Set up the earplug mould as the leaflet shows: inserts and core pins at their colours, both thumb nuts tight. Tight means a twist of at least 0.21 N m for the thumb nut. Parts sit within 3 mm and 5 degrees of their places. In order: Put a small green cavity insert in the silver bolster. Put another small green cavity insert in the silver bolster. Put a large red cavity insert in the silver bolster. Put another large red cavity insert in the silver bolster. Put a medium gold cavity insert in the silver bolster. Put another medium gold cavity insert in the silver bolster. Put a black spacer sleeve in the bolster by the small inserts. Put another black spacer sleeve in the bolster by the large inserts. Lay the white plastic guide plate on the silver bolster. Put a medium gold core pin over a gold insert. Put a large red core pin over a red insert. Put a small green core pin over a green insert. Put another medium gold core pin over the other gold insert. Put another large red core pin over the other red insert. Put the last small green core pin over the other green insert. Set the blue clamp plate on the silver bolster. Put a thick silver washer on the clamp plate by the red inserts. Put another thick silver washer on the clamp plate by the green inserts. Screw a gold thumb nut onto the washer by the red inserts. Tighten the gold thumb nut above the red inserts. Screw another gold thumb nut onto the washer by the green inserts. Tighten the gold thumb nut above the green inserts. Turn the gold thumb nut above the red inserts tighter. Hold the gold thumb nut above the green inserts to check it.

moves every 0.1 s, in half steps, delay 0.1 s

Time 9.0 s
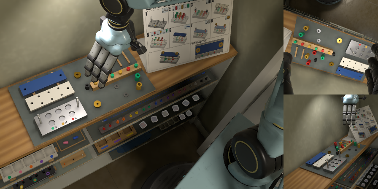C560 R505705399500600500433500425152t500408676i530590678m500590678r470590678e590572355

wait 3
R500498500e503506495
hold
Re505512491
Re506516490
Re507520488
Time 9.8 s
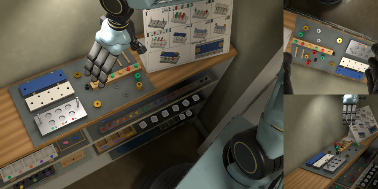C560 R505705398500600500433500425152t500408676i530590678m500590678r470590678e591574353

Re507520485
Re507522485
Re509526485
Re509528485
Re508530484
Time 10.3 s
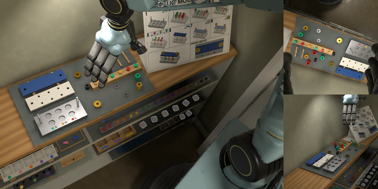C560 R505705398500600500433500425152t500408676i530590678m500590678r470590678e593581349

Re509532482
Re509534482
Re509536482
Re508538484
Re509538485
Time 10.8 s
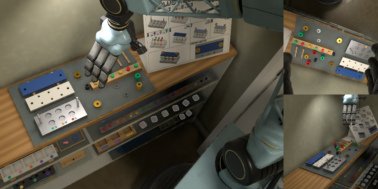C560 R505705399500600500433500425152t500408676i530590678m500590678r470590678e595590344

Re508538486
Re507538485
Re507538485
Re506538487
Re505538489
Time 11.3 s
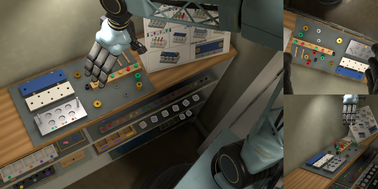C560 R505705398500600500433500425152t500408676i530590678m500590678r470590678e597600340

Re505538489
Re505540489
Re506542490
Re505542491
Re502540492
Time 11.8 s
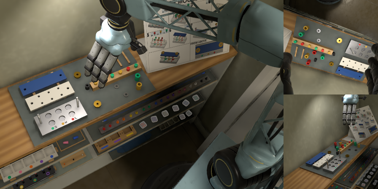C560 R505705399500600500434500425152t500408676i530590678m500590678r470590678e599611337

Re502540492
Re503540495
Re503540495
Re503540495
Re502542497
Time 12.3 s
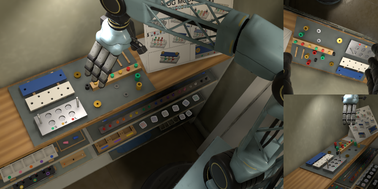C560 R505705398500600500434500425152t500408676i530590678m500590678r470590678e600622335

Re502542497
Re501538498
Re500530500
Re500524500
Re500520500
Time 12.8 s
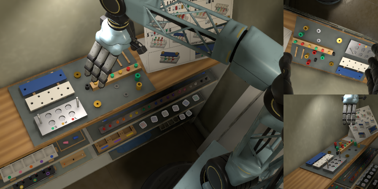C560 R505705398500600500433500425152t500408676i530590678m500590678r470590678e600631334

R500502500e500518500
hold
Re500512500
R500502500
hold
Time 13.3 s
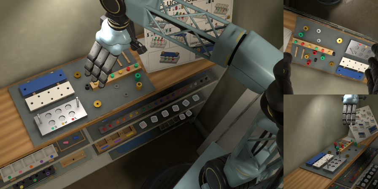C560 R505705398500600500434500425152t500408676i530590678m500590678r470590678e600634334

hold
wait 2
Ri500505498r500505498
Ri500516492r500516492
Ri500522488r500522488
Ri500523486r500523486
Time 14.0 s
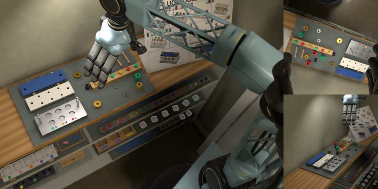C560 R505705398500600500433500425152t500408676i530599674m500590678r470599674e600634334

Ri500516489r500516489
Ri500513490r500513490
Ri500509493r500509493
hold
hold
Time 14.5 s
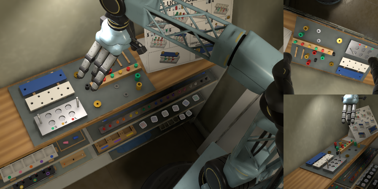C560 R505705399500600500433500425152t500407676i530623658m500590678r470623658e600634334

R503502502502506501500
R509506505504514500500
R515508507506522501500
R518510509508526502500
R520508510508530502500
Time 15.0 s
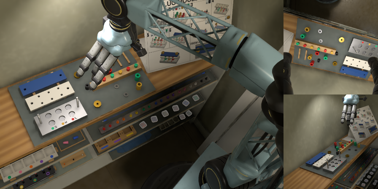C560 R507707400500600503425502434152t500407676i530625657m500590678r470625657e602634330

R517510510509530501500
R517512510509530501500
R518512509511528502500
R520510510511528502500
R518510509508530502500
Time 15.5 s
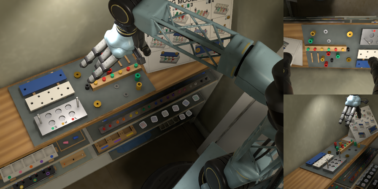C560 R512710403500599512410505457152t500407676i530625657m500590678r470625657e604634325

R519510512508530502500
R520510510511530502500
R520510510511528502500
R517510510509528501500
R517510510509530501500
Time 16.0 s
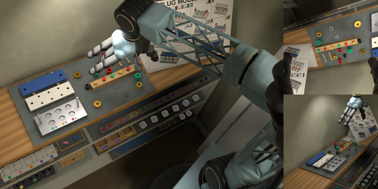C560 R517712405502598520401505485152t500407676i530625657m500590678r470625657e605634321

R516512512509530501500
R517510510510528504500
R517512510510528504500
R520510510509530501500e507504500
R519512512509530501500
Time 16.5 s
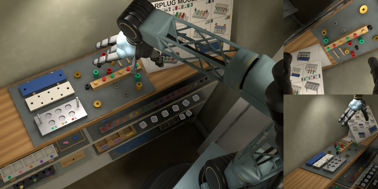C560 R521715408507596526401503513152t500407676i530625657m500590678r470625657e606634319

R517512510509528501500
R518510509509528501500
R514508508506524501500
R509506508504516500500
R505504503503508499500
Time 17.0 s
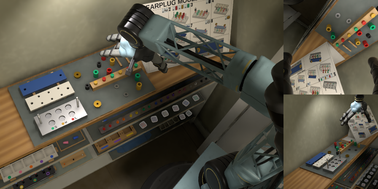C560 R526718411513594530407500538152t500407676i530625657m500590678r470625657e606634320

hold
hold
hold
R502514501497494501500t500503500m500497500
R504530505492488502500t500506500m500494500
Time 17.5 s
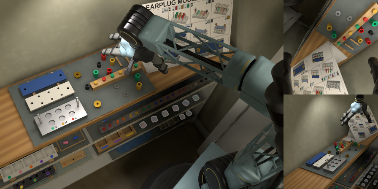C560 R526720412513594530408501538152t500408676i530625657m500590678r470625657e606634320

R506546509489482503500t500509500m500491500
R508556510486478503500t500510500m500490500
R508562510485476502500t500510499m500489499
R507562511485476502500t500509499m500489499
R507564511485476502500t500507500m500490500
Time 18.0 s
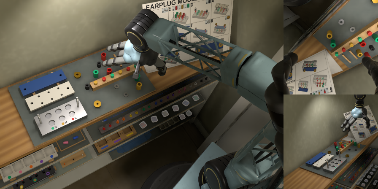C560 R528735414507598520402503519127t500422676i530625657m500573678r470625657e605634325

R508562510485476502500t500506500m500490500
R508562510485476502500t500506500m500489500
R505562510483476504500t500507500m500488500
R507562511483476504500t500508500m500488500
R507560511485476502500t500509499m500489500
